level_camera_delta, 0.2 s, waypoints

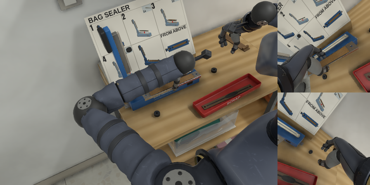R 282 644 779, 0 100 0, -42 0 91, 37, tips 15 21 125, 23 73 126, 7 73 125, -10 40 66, -22 39 59. L 41 692 647, 0 100 -1, 43 -1 -90, 27, tips 15 -24 124, 24 -66 125, 6 -67 125, -10 -43 58, -21 -42 52. Base. Camera 810, -9 74 66, 99 12 0

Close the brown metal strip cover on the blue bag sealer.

R538494509500500500499t500501500i500499500m500499500r500501500l500500500 L490506576501502500485t501493499i499504499m500503499r500500500l501502501 B500500500
